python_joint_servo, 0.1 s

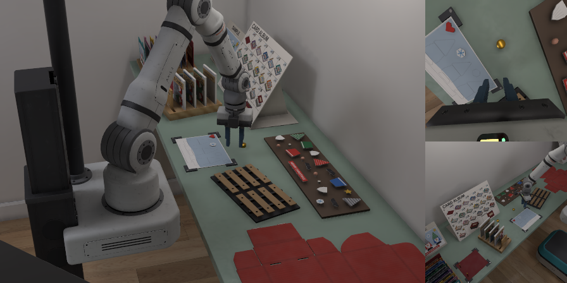R joints -38 35 113 0 31 -26, 445 307 58, 1 1 -100, 90 -44 0, 31. Torso joints 481. Base. Camera -108 -1360 1035, 24 84 -48, 96 -27 0
arm.servo_j([-0.672, 0.617, 1.969, 0.003, 0.545, -0.451])
arm.gripper.move(0.031)
torso.move(0.481)
base.move(0.000, 0.000, 0.000)

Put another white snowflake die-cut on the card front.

arm.servo_j([-0.554, 0.600, 2.006, -0.001, 0.523, -0.610])
